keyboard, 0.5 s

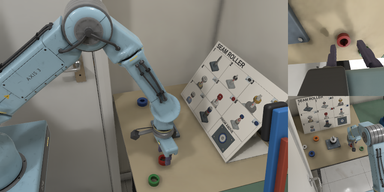R 61 628 532, 0 100 0, 33 0 -94, 49. Base. Camera 668, 0 60 80, 100 0 0

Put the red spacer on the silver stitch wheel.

> d1 f9 s1
